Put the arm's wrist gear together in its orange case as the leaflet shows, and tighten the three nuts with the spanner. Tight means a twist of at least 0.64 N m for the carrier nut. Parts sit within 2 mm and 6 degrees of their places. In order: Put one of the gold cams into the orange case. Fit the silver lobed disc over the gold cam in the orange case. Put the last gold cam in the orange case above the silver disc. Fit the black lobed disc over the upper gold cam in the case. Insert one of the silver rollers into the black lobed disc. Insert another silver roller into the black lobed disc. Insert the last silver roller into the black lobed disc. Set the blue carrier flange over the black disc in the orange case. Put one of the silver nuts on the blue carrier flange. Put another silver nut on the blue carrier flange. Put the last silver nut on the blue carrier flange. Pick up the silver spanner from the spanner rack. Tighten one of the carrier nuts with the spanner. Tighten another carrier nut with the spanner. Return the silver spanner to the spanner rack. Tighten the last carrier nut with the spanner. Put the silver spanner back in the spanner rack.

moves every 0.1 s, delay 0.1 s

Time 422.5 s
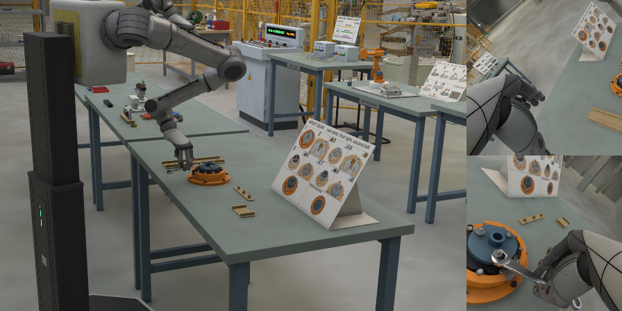C517 R459673788505600500567497426008t517538634i526562636m507563635r489547560e501573780 L450573895500600500402500522104t509510633i525388635m506387635r489387631e349558921

R495499506500513500500t494518493
R492499510500520500500t494519493
R491499515500525500500t494519493
R491500518500529500500t494519493
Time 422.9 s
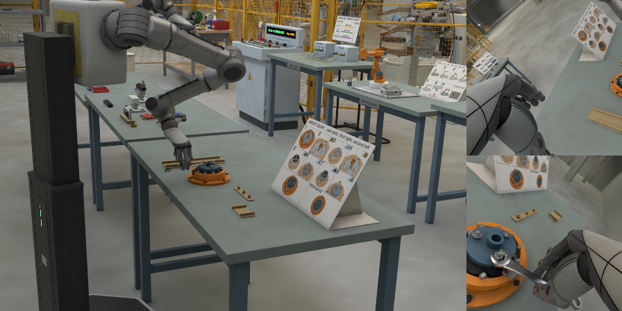C517 R457672791504600498549496413008t517538634i526562636m507563635r489547560e500574780 L450573895500600500402500522104t509510633i525388635m506387635r489387631e349558921

R493500520500531500500t494519493
R496500521500532500500t494518493
R499500521501532500500t494518493
R501500522501532500500t494518493
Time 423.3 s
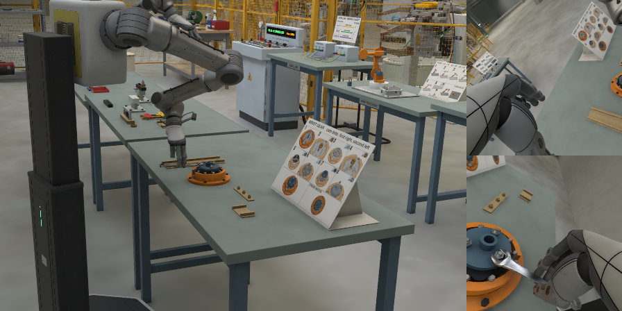C517 R454673801504600496504496400008t517538634i526562636m507563635r489547560e500577778 L450573895500600500402500522104t509510633i525388635m506387635r489387631e349558921

R504500521500532500500t494518493
R507500521500533500500t494518493m499493497
R510499520501532500500t494518493
R512499518501532500500t494518493i498490496
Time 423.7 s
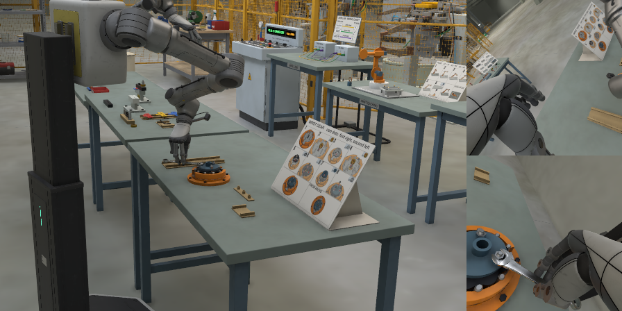C517 R456673810502600494457496410008t517538634i526562636m507563635r489547560e501580774 L450573895500600500402500522104t509510633i525388635m506387635r489387631e349558921

R514500516501532500500t494518493
R516500514501532500500t494518494
R518499513501532500500t494518494e508501483
R519499510501530500500t494519494e508499482
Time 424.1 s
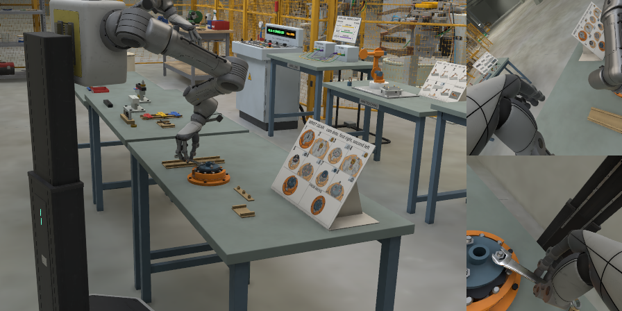C517 R463673818499600494420496440008t516538634i527562635m507563635r489547560e504581766 L450573895500600500402500522104t509510633i525388635m506387635r489387631e349559921

R518500507501527500500t494519493
R516499504501523500500t494519493
R512499502501517499500t494519493
R505500503t494519493
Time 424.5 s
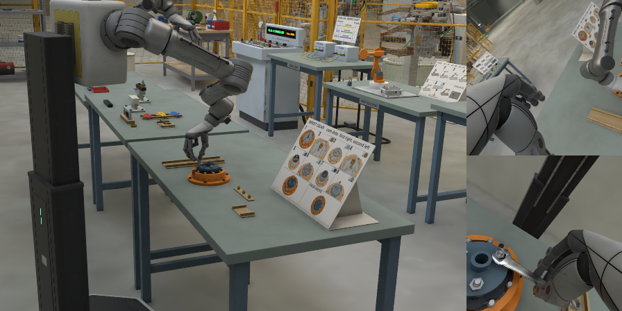C517 R470673821497600495403496475008t516538634i527562635m507563635r489547560e506581759 L450573895500600500402500522104t509510633i525388635m506387635r489387631e348558921

R500499506501500500500t494519493
R498498510t494519493
R497498511500497500500t494519493
R490495506500489500500t494519493
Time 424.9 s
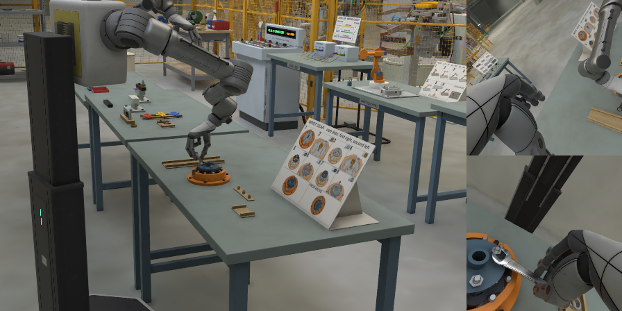C517 R470673825497600496403497477008t516538634i527562635m507563635r489547560e505582762 L450573895500600500402500522104t509510633i525388635m506387635r489387631e348558921

R482492499500479500500t494519493
R474494491500470499500t494519493e491496527
R470497483500463499500t494519493e490495528
R470498477500460500500t494519493e489497525
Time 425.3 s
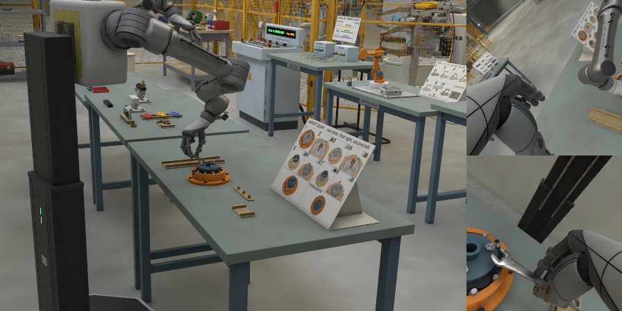C517 R462671824499600495417497445008t516538634i527562635m507563635r489547560e502580772 L450573895500600500402500522104t509510633i525388635m506387635r489387631e348558921

R473498474500460500500t494519493e490498521
R478499470499460500500t494519493e491498518
R483499465499459500500t494519493e493497515
R488499463500459500500t494519493
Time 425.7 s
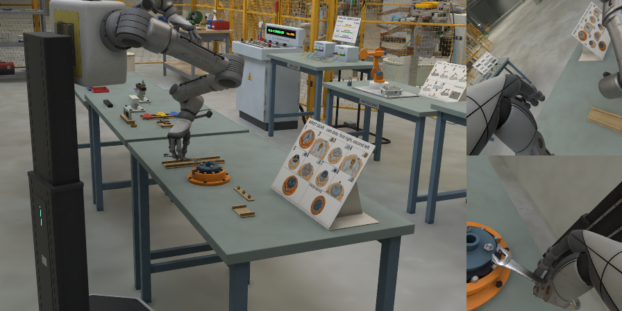C517 R451671813502600496462497407008t516538634i527562635m507563635r489547560e499579779 L450573895500600500402500522104t509510633i525388635m506387635r489387631e349558921

R493500463500460499500t494519493
R498500462499460499500t494519493
R503500462499460499500t494519493
R508500465499462500500t494519493
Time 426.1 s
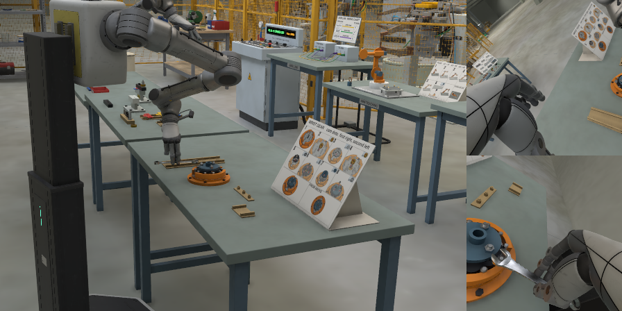C517 R449671797504600498522497403008t516538634i527562635m507563635r489547560e498577781 L450573895500600500402500522104t509510633i525388635m506387635r489387631e349559921

R512501470499466500500t494519493
R515503477500472499500t494519493
R514504485500479500500t494519493
R509502491500488500500t494519493
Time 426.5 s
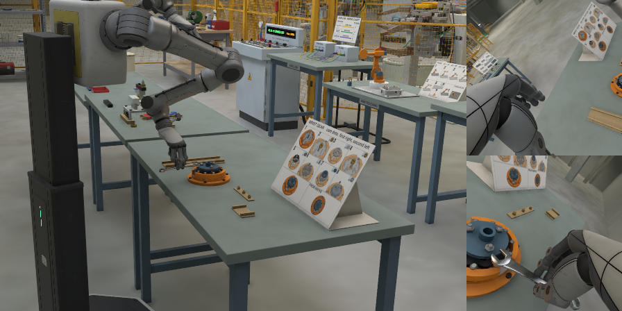C517 R456672786505600500567497426008t516538634i527562635m507563635r489547560e499574781 L450573895500600500402500522104t509510633i525388635m506387635r489387631e349559921

Rt494519493
Rt494519493
Rt494519493
R499499499499501500500t494519493
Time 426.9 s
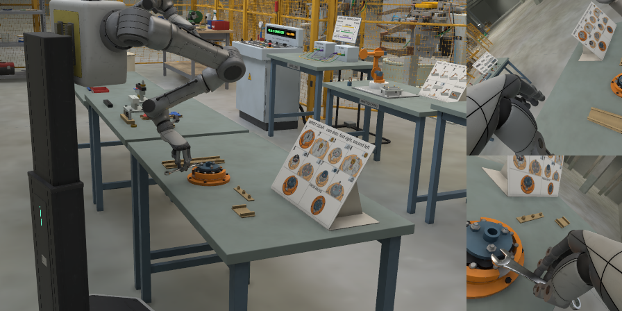C517 R456673785505600500569497428008t516538634i527562635m507563635r489547560e500574781 L450573895500600500402500522104t509510633i525388635m506387635r489387631e349559921

R499500500499502500500t494519493
R499501501499503500500t494519493
R501501501t494519493
R502500501t494519493
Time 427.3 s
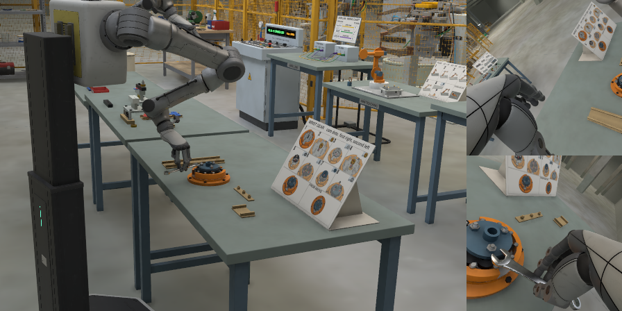C517 R456673786505600498567496426008t516538634i527562635m507563635r489547560e499574782 L450573895500600500402500522104t509510633i525388635m506387635r489387631e349559921

R503499500t494519493
R503499500t494519493
R503499500t494519493
R502499500t494519493
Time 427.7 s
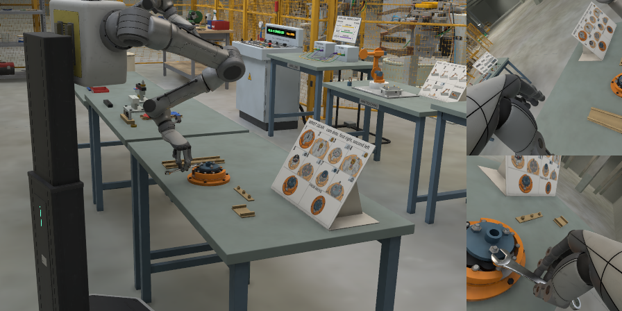C517 R458673786505600498567496426008t516538634i527562635m507563635r489547560e500573781 L450573895500600500402500522104t509510633i525388635m506387635r489387631e349559921

Rt494519493
Rt494519493
Rt494519493
Rt494519493
R500500499t494519493i497490496m500493497
R502500500t494519493
R504499501t494519493
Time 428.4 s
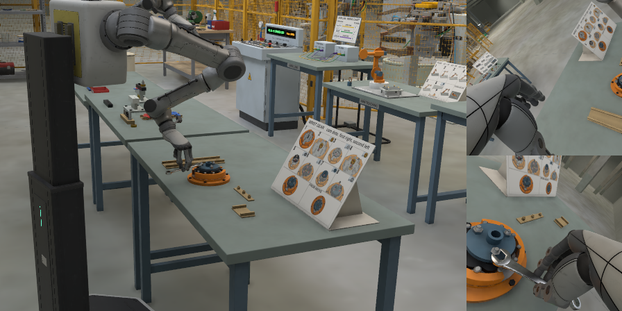C517 R458673787505600498567496426008t516538634i526562635m507563635r489547560e500573781 L450573895500600500402500522104t509510633i525388635m506387635r489387631e349559921

R505499501t494519493
R503499501500501500500t494519493
R499499503500506500500t494519493
R495499506500512500500t494519493
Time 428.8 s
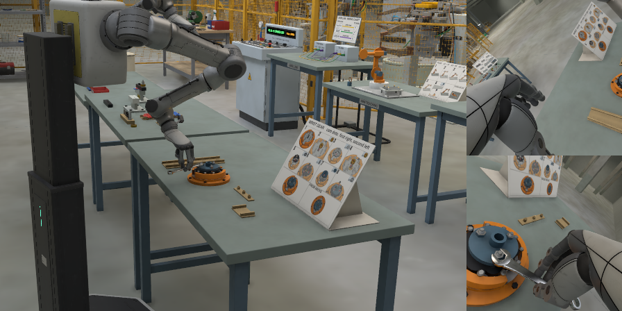C517 R460673788505600498566495425008t516538634i526562635m507563635r489547560e500572781 L450573895500600500402500522104t509510633i525388635m506387635r489387631e349559921

R492499509500518500500t494519493
R491500513500523500500t494519493
R492499516500526501500t494519493
R493499517500528501500t494519493
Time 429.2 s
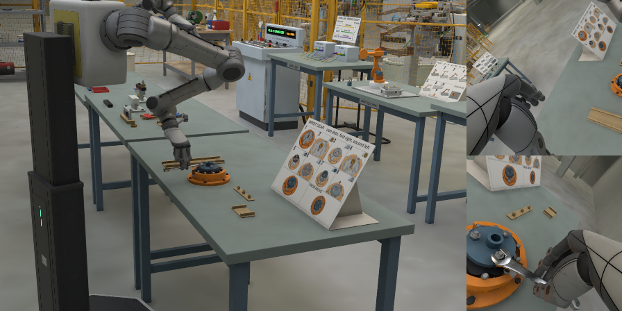C517 R456673793504600496541495409008t516538634i526562635m507563635r489547560e500574781 L450573895500600500402500522104t509510633i525388635m506387635r489387631e349559921

R495499518500529500500t494519493
R498500519501529500500t494519493
R500500519501528500500t494519493
R502500518500528500500t494519493
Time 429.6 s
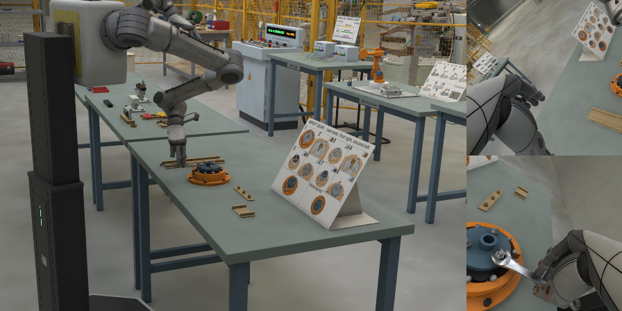C517 R455673802502600495499495400008t516538634i526562635m507563635r489547560e500577778 L450573895500600500402500522104t509510633i525388635m506387635r489387631e349559921

R504499519500529500500t494519493
R506499518501529500500t494519493
R509500517501529500500t494519493
R511500516501529500500t494519493
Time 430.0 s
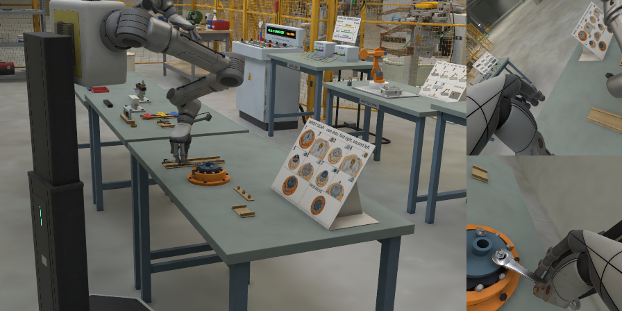C517 R456673810500600495457495410008t516538634i526562635m507563635r489547560e501579774 L450573895500600500402500522104t509510633i525388635m506387635r489387631e349559921

R512499515501528500500t494519493
R514499513501528500500t494519493e506501487
R516499512501529500500t494519493e507500484
R517499510501529500500t494519493e507501482
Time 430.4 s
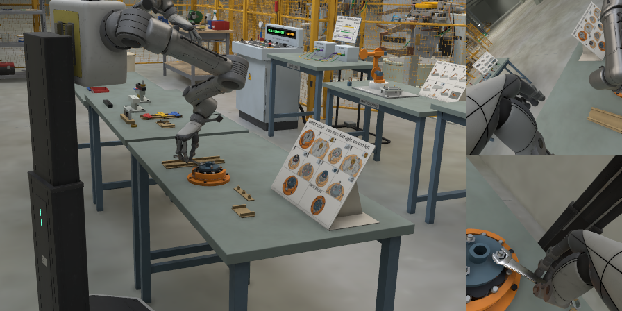C517 R462673817498600495423495436008t516538634i526562635m507563635r489547560e504579768 L450573895500600500402500522104t509510633i525388635m506387635r489387631e349559921

R516499507501527500500t494518493e507501482
R516499505501524500500t494518493i498490497
R514499503501520500500t494519493
R510500502501515500500t494518494
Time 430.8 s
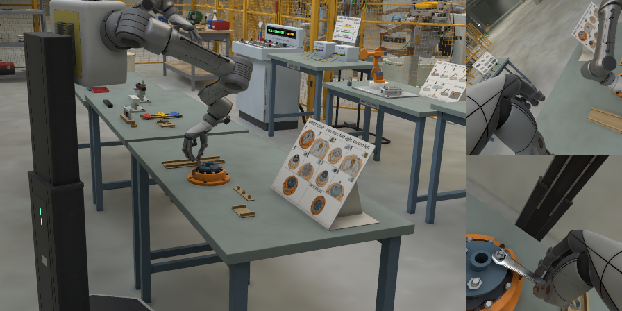C517 R469673821496600497404495471008t516538634i526562636m507563635r489547560e507580759 L450573895500600500402500522104t509510633i525388635m506387635r489387631e348559921

R505499503t494518493i498490496
R500500506500500500500t494518493
R498499510t494518493
R496498511500497500500t494518493
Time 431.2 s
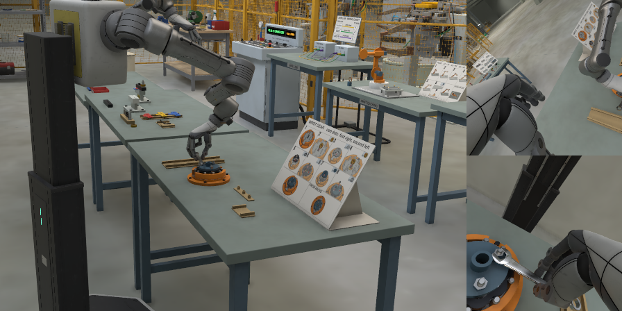C517 R471673823496600497402495479008t516538634i526562635m507563635r489547560e506580761 L450573895500600501402500522104t509510633i525388635m506387635r489387631e349559921

R491494506501490499500t494518494
R481492499501479499500t494519494
R474494491500469500500t494519494e490496528
R470497484500463500500t494519493e488497530
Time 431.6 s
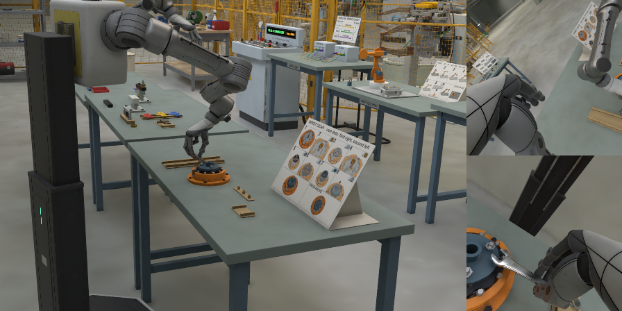C517 R465671825497600497409496458008t516538634i526562635m507563635r489547560e503579769 L451573895500600500402500522104t509510633i525388635m506387635r489387631e348558921

R471498479500461500500t494519493e488498526
R473499474499460500500t494519493e488499524
R478500469499459499500t494519493e490498520
R482500466500459499500t494519493e492497516
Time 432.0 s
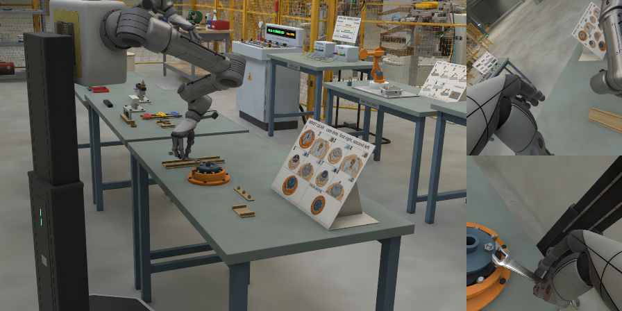C517 R453671816499600496448496415008t516538634i526562635m507563635r489547560e499578778 L450573895500600500402500522104t509510633i525388635m506387635r489387631e349558921

R487499465500460500500t494519493e494496513
R493499463499460500500t494519493
R498499462499460500500t494519493
R503499462499460499500t494519493
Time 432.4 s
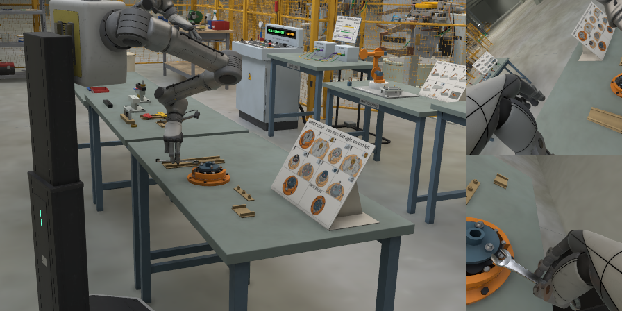C517 R449671801502600496506496400008t516538634i526562635m507563635r489547560e498576782 L450573895500600500402500522104t509510633i525388635m506387635r489387631e349558921

R507501465499462499500t494519493
R511502470500466500500t494519493
R514503477500472500500t494519493
R515503484499479500500t494519493
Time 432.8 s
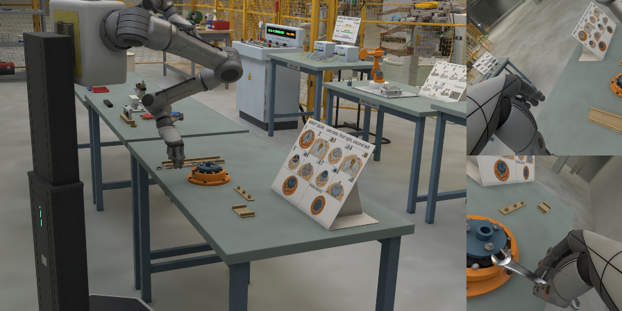C517 R453672788504600498556496417008t516538634i526562635m507563635r489547560e499574782 L450573895500600500402500522104t509510633i525388635m506387635r489387631e349558921

R510502492499488499500t494519493
R503500497500496499500t494519493
Rt494519493
Rt494519493
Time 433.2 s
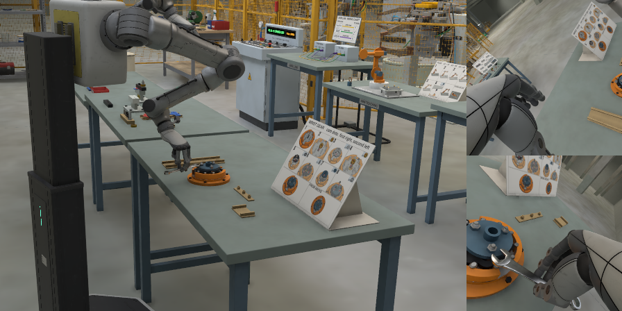C517 R456673786504600498568495427008t516538634i526562635m507563635r489547560e499573783 L450573895500600500402500522104t509510633i525388635m506387635r489387631e349559921

Rt494519493
R501500499501501500500t494519493
R501500500501502500500t494519493i498491497
R502499501t494519493
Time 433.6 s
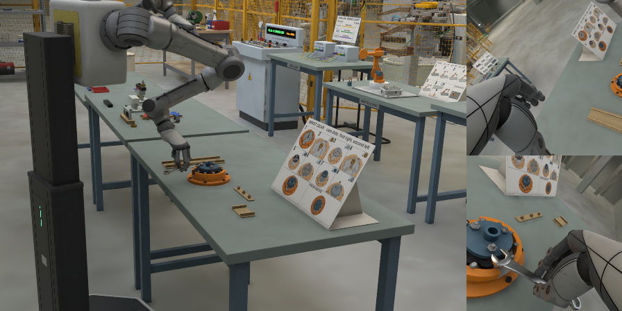C517 R457673786505600498567496426008t516538634i526562635m507563635r489547560e499573782 L450573895500600500402500522104t509510633i525388635m506387635r489387631e349558921

R502499501t494519493
R502499500t493518493
R502499500t493518493
Rt493518493
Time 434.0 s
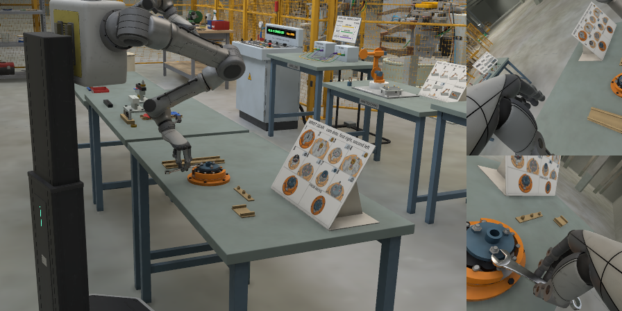C517 R457673787505600498567496426008t516538634i526562636m507563635r489547560e499572782 L450573895500600500402500522104t509510633i525388635m506387635r489387631e349558921

Rt493518493
Rt493518493
Rt493518493
R500500499t493518494
R502500500t493518494
R504499501t493518494
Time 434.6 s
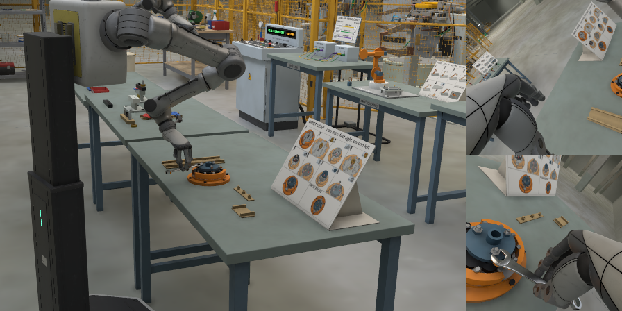C517 R458673787505600498567496426008t516538634i526562636m507563635r489547560e500572782 L450573895500600500402500522104t509510633i525388635m506387635r489387631e349558921

R504499501t494519493
R503500501501501500500t494519493
R499500503501507500500t493519493
R495499507500514500500t493519493
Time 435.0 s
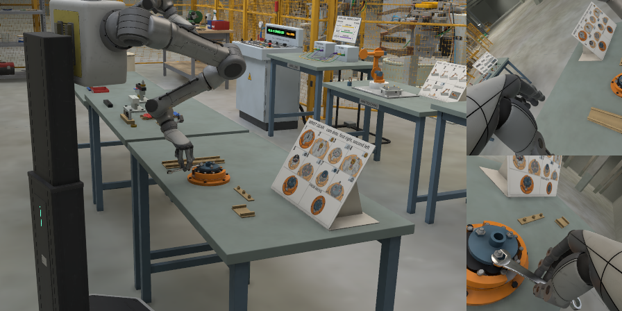C517 R459673788504600499565496424008t516538634i526562636m507563635r489547560e500572782 L450573895500600500402500522104t509510633i525388635m506387635r489387631e349558921

R492499511500520500500t493519493i499491497
R491499515500525500500t493519493
R492499517500528500500t493519493
R494499520500531500500t493519493
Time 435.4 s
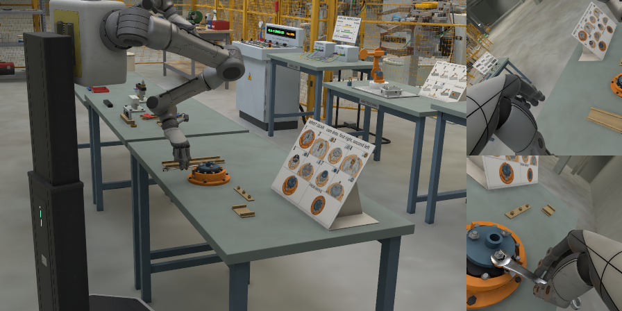C517 R456673794504600497538496408008t516538634i526562636m507563635r489547560e499574781 L450573895500600500402500522104t509510633i525388635m506387635r489387631e349558921

R496499521501532501500t493518493
R499499521501532501500t494519493
R502500521500532500500t493518493
R505500521500532500500t494518493
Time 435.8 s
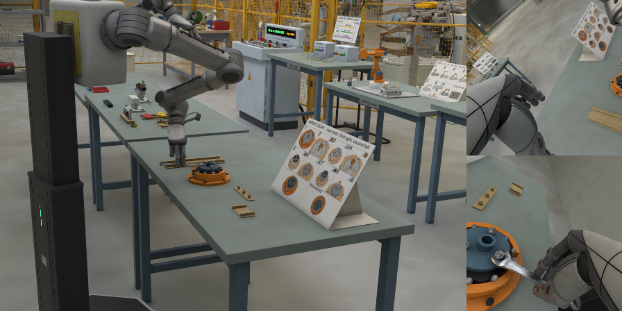C517 R454673803502600496491496400008t516538634i527562636m507563635r489547560e500576778 L450573895500600500402500522104t509510633i525388635m506387635r489387631e349558921

R507499522501533500500t494518493
R510499520501533500500t494518494
R513500518501532500500t494518494
R515500516501532500500t494518494
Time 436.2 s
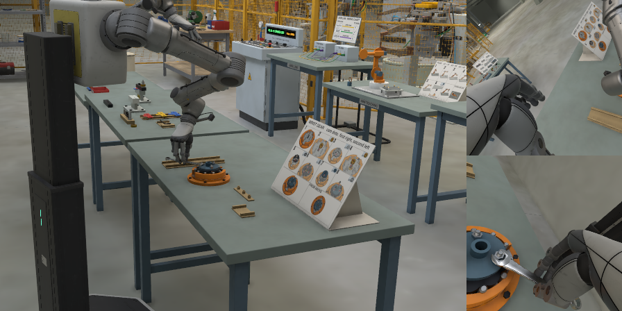C517 R458673813500600495445496416008t516538634i527562636m507563635r489547560e502578773 L450573895500600500402500522104t509510633i525388635m506387635r489387631e349558921

R516499514501532500500t494518493e507501484
R518499512501532500500t494518493e508500483
R519500510501530500500t494518493e508501481
R519500506501528500500t494518493
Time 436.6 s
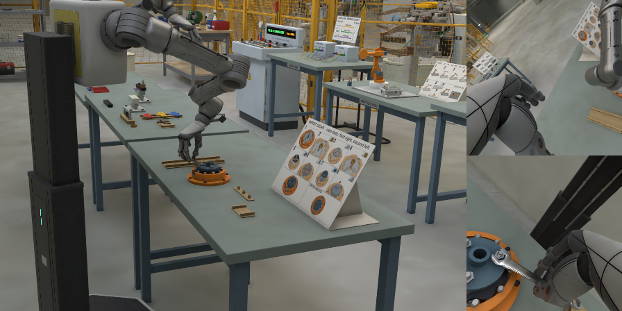C517 R465673819498600496413496451008t516538634i527562636m507563635r489547560e505579765 L450573895500600500402500522104t509510633i525388635m506387635r489387631e349559921

R516499504501523500500t494518494
R512499502501517500500t494518494
R505499503t494518494
R500499506500500500500t494518493
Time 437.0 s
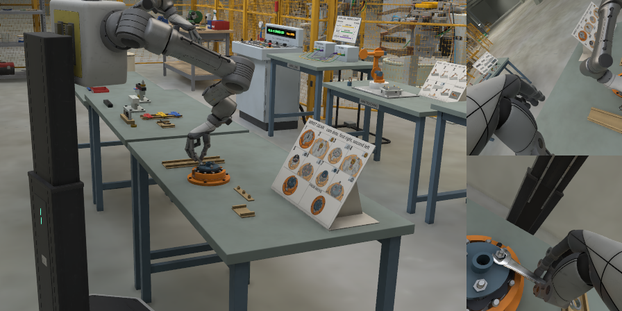C517 R471673821497600497402496480008t516538634i527562636m507563635r489547560e507579759 L450573895500600500402500522104t509510633i525388635m506387635r489387631e348559921

R498499510t494518493
R497498511500497500500t494518493
R491494506501489499500t494518493
R482492499501479499500t494518493e493495523
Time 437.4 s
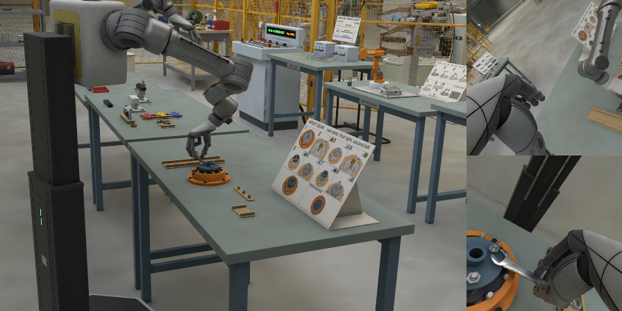C517 R470673826496600496403496476008t517538634i527562636m507563635r489547560e505579764 L450573895500600500402500522104t509510633i525388635m506387635r489387631e349559921

R474494491500470500500t494518494e490495527
R469497484500463500500t494518494e488498528
R469498478500460500500t494518494e488499526
R474499474500460499500t494518493e489498523
